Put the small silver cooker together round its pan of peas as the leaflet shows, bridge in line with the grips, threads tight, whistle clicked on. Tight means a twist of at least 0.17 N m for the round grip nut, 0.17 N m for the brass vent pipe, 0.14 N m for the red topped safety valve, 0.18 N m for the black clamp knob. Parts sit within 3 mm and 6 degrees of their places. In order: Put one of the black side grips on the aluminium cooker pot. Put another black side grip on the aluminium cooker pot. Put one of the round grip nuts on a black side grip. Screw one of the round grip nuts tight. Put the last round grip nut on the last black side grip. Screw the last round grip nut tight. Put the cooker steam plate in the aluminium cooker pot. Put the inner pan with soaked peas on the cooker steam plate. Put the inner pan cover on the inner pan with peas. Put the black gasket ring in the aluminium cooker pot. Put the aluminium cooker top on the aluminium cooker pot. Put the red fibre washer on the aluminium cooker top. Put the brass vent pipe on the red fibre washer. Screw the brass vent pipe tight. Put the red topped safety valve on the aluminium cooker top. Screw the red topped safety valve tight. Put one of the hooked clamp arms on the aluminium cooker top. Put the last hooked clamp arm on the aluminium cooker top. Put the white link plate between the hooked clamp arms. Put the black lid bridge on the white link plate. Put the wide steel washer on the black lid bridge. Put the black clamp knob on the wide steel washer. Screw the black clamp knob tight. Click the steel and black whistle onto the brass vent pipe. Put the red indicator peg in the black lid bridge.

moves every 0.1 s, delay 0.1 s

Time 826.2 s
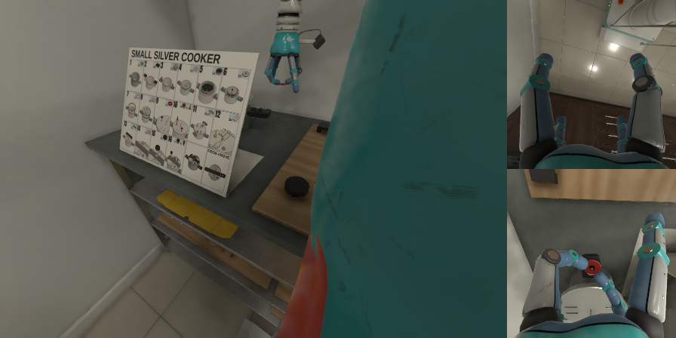C538 R522528393501600499404501471018t500484611i588500615m500515611r415500617e577447352 L414532193500600499586501551126t500573623i573500623m500427623r427500623e408464122 E440538

B517500500
B518500500
B518500500
B517500500
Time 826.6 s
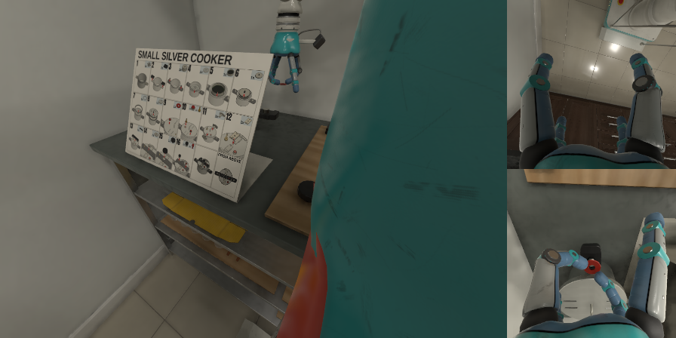C538 R519527393501600499404501471018t500484611i588500615m500515611r415500617e574447352 L412532193500600499586501550126t500573623i573500623m500427623r427500623e405464122 E440538

B517500500
B518500500
B517500500
B517500500
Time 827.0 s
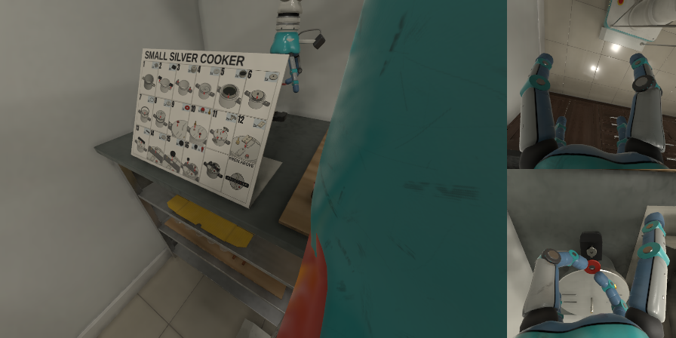C538 R520533394501600499404501471018t500484611i588500615m500515611r415500617e575452353 L413537194500600499586501550126t500573623i573500623m500427623r427500623e406470123 E440538

B517500500
B517500501
B516500501
B516500501
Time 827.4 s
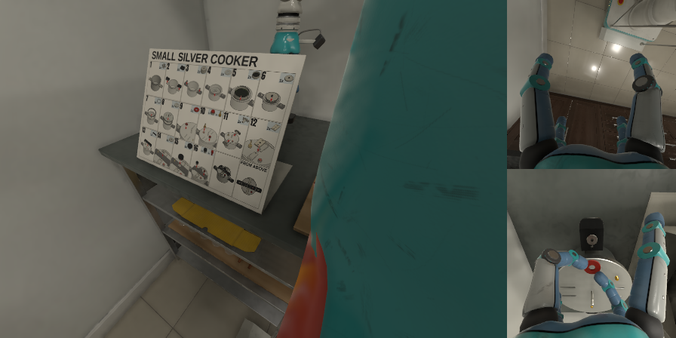C538 R519530393501600499405501470018t500484611i588500615m500515611r415500617e574449353 L414534192500600499586501551126t500573623i573500623m500427623r427500623e408466121 E440538

B516500500
B515500500
B515500500
B515500500
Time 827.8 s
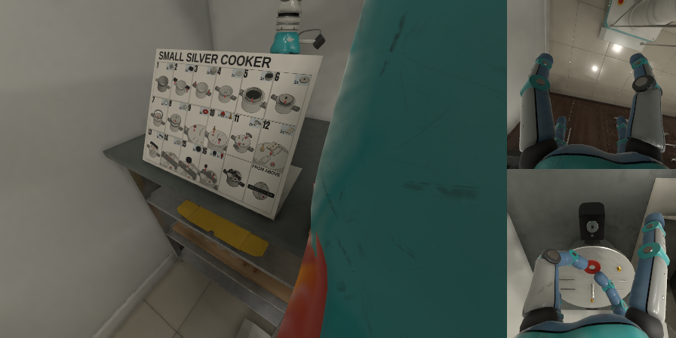C537 R522527393501600499404501472018t500484611i588500615m500515611r415500617e576446352 L414532193500600499587501550126t500573623i573500623m500427623r427500623e406464122 E440538

B514500500
B513500500
B513500500
B513500500
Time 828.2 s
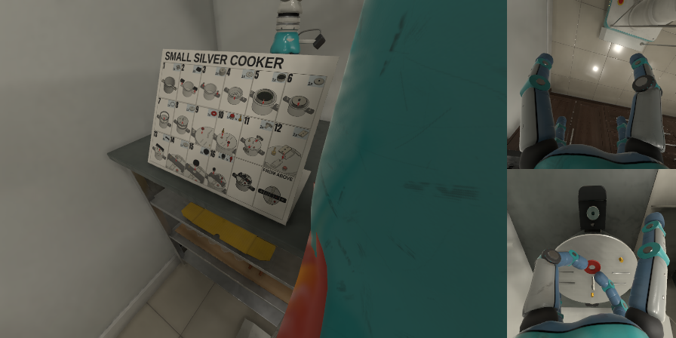C538 R521529393501600499404501471018t500484611i588500615m500515611r415500617e576449353 L414534193500600499586501551126t500573623i573500623m500427623r427500623e407466122 E440538

B512500501
B511500501
B510500500
B510500500
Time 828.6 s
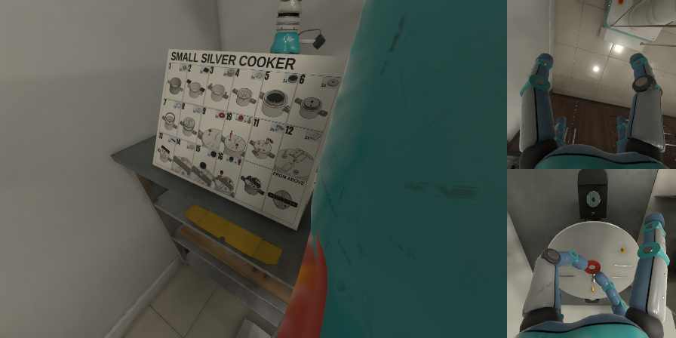C538 R518531390501600499404501471018t500484611i588500615m500515611r415500617e573450350 L413536189500600499586501551126t500573623i573500623m500427623r427500623e406468119 E440538

B510500500
B509500500
B508500500
B507500500
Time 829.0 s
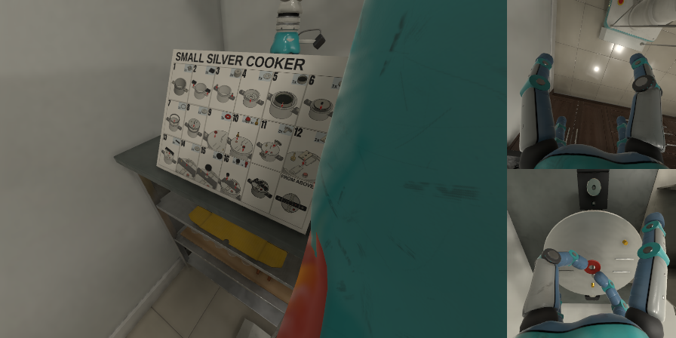C538 R520529392501600499404501471018t500484611i588500615m500515611r415500617e575448352 L413534192500600499586501551126t500573623i573500623m500427623r427500623e406466121 E440538

B506500500
B506500500
B505500500
B504500500
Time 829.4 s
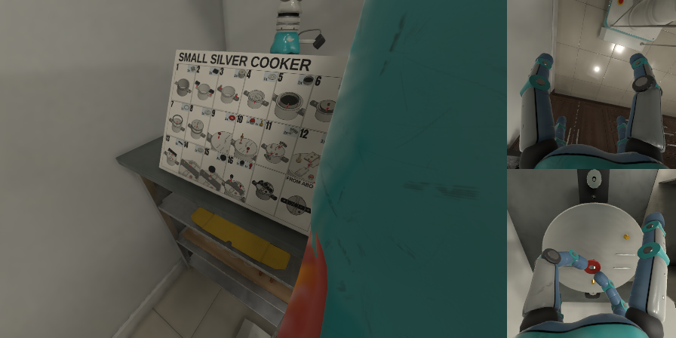C539 R520531392501600499404501471018t500484611i588500615m500515611r415500617e574450352 L413535192500600499586501551126t500573623i573500623m500427623r427500623e406467121 E440538

B504500500
hold
B502500500
hold
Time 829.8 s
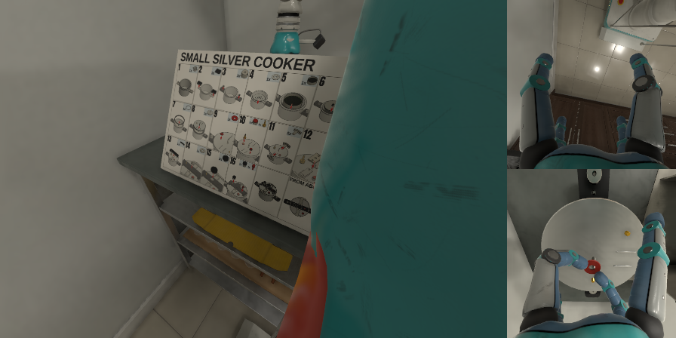C539 R520531392501600499404501471018t500484611i588500615m500515611r415500617e575450352 L414535192500600499586501551126t500573623i573500623m500427623r427500623e406467121 E440538

hold
hold
R500499500
R498499501
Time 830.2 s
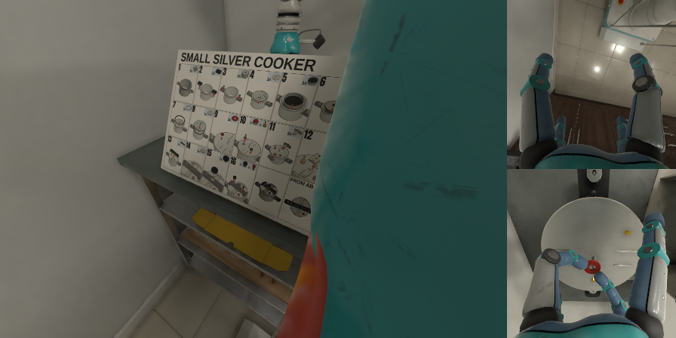C539 R520531392501600499404501471018t500484611i588500615m500515611r415500617e575450352 L414535192500600499586501551126t500573623i573500623m500427623r427500623e406467121 E440538

R497500502
R496500502
R495499502499500500500
R495499502
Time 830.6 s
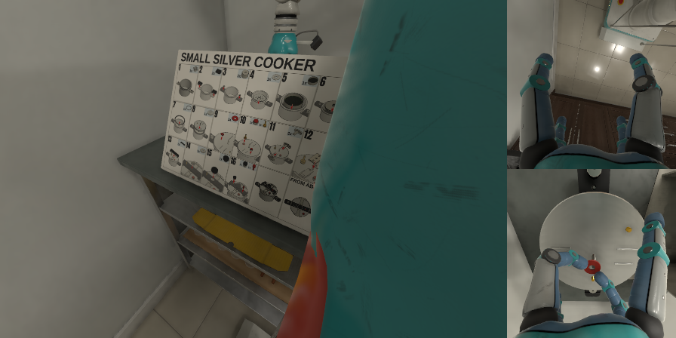C539 R519531393502600499404501471018t500484611i588500615m500515611r415500617e573450353 L414535192500600499586501551126t500573623i573500623m500427623r427500623e406467121 E440538

R493499503
R492499503
R492499503499500500500
R493500504
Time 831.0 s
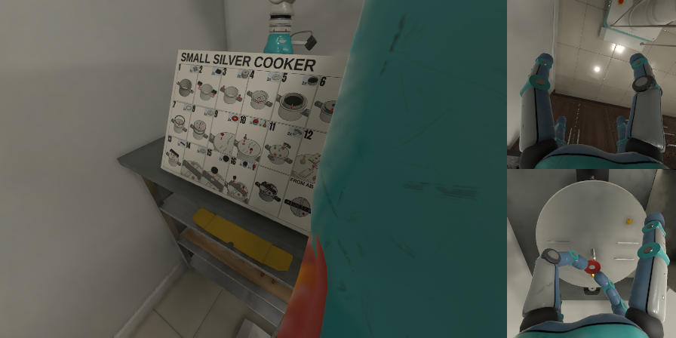C539 R515532394502600498404501471018t500484611i588500615m500515611r415500617e570452355 L414535192500600499586501551126t500573623i573500623m500427623r427500623e406467121 E440538

R493500504
R493500504
R492500504499500500500
R492500504
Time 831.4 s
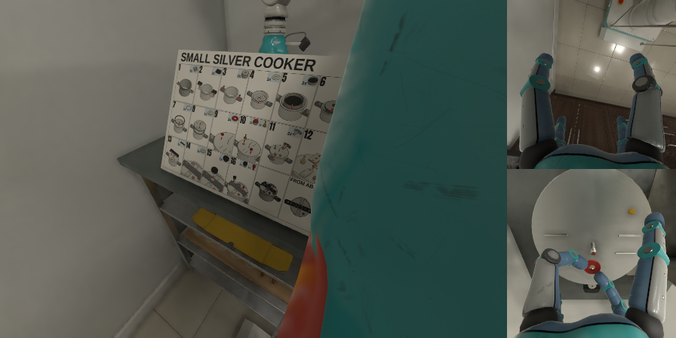C539 R512532396502600497404501471018t500484611i588500615m500515611r415500617e567453356 L414535192500600499586501551126t500573623i573500623m500427623r427500623e406467121 E440538

R493500504
R493500503
R493501503499500499500
R494503503
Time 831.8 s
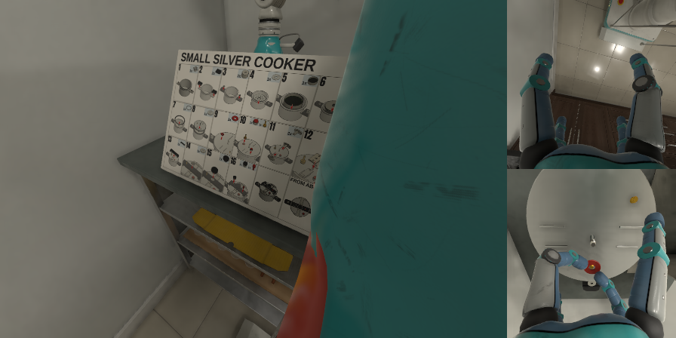C539 R509533398502600496404501471018t500484611i588500615m500515611r415500617e563455358 L414535192500600499586501551126t500573623i573500623m500427623r427500623e406467121 E440538

R494504503
R494504502
R495504502
R495505502
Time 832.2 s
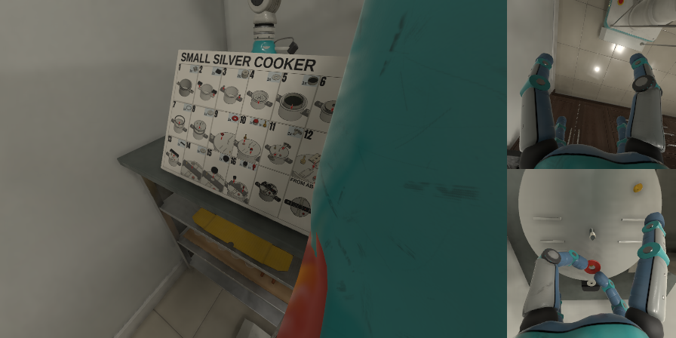C539 R506536399503600495404501471018t500484611i588500615m500515611r415500617e560457359 L414535192500600499586501551126t500573623i573500623m500427623r427500623e406467121 E440538

R495505502499500500500
R496505502
R496505502
R496504502
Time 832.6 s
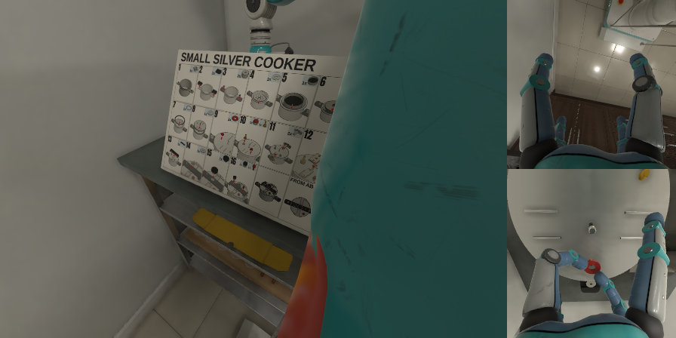C539 R504538400503600494404501471018t500484611i588500615m500515611r415500617e557459360 L414535192500600499586501551126t500573623i573500623m500427623r427500623e406467121 E440538

R497502501
R498501501
R499501501
hold
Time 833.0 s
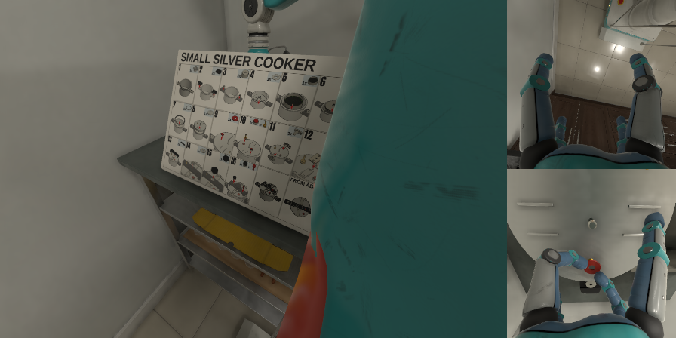C539 R502540401503600494404501471018t500484611i588500615m500515611r415500617e555461361 L414535192500600499586501551126t500573623i573500623m500427623r427500623e406467121 E440538

R500499500
Rt500503498m500497499
hold
hold
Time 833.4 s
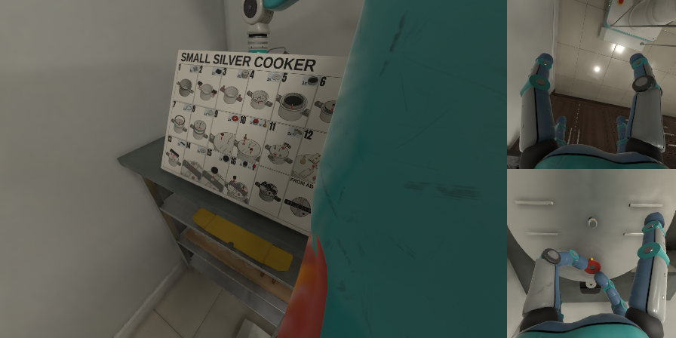C539 R502541401503600494404501471018t500484610i588500615m500515611r415500617e554461361 L414535192500600499586501551126t500573623i573500623m500427623r427500623e406467121 E440538

R501499500
R501500501
R501501501499500500500
R500501500
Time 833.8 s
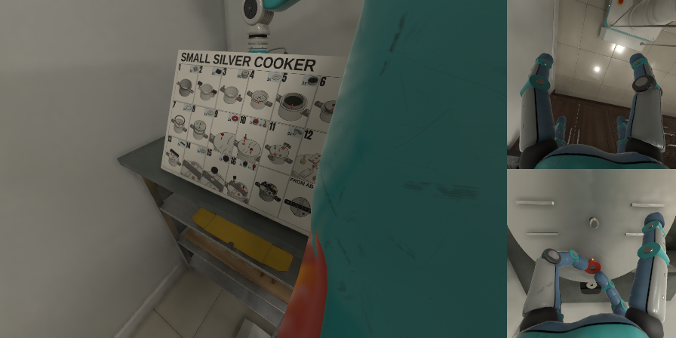C539 R502541401503600494404501471018t500485610i588500615m500515611r415500617e554461361 L414535192500600499586501551126t500573623i573500623m500427623r427500623e406467121 E440538

R500501500
R500501500
R500501500
hold
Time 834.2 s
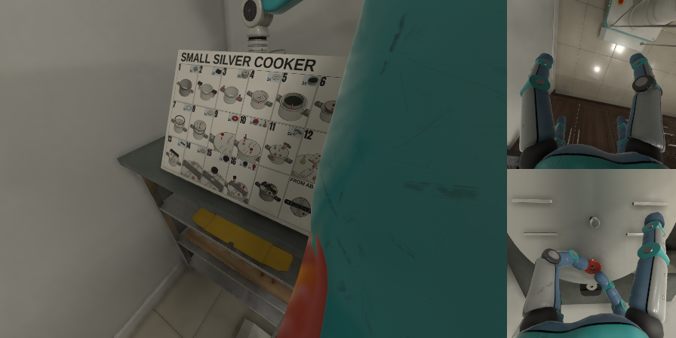C539 R502542401503600493404501471018t500485610i588500615m500515611r415500617e553462361 L414535192500600499586501551126t500573623i573500623m500427623r427500623e406467121 E440538

R501499500
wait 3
R501498500
hold
Rt500502499m500495497
R502499499
hold
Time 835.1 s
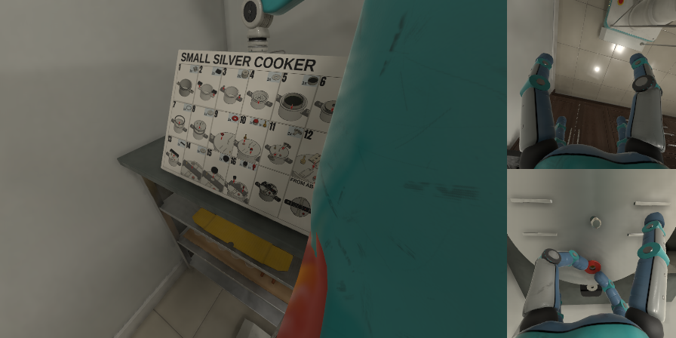C539 R502543401503600493404501471018t500485610i588500615m500515611r415500617e553463361 L414535192500600499586501551126t500573623i573500623m500427623r427500623e406467121 E440538

hold
hold
hold
hold
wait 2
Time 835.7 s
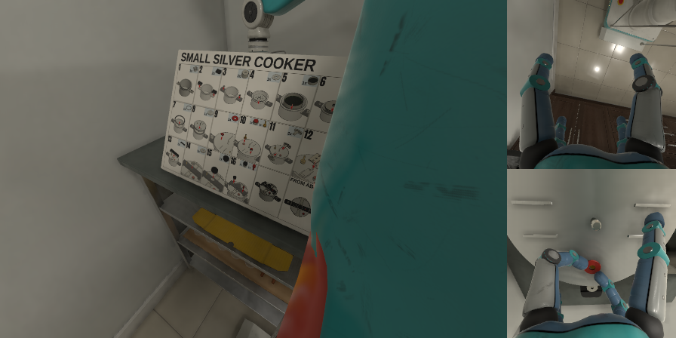C539 R502543401503600493404501471018t500484611i588500615m500515611r415500617e553462361 L414535192500600499586501551126t500573623i573500623m500427623r427500623e406467121 E440538

hold
hold
R500498500
R499499500
R500499500
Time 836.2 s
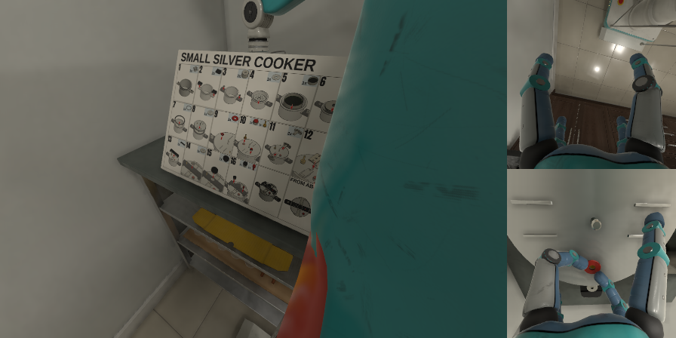C539 R502543401503600493404501471018t500484611i588500615m500515611r415500617e553462361 L414535192500600499586501551126t500573623i573500623m500427623r427500623e406467121 E440538

R501499500
R501499499
R501500499
hold
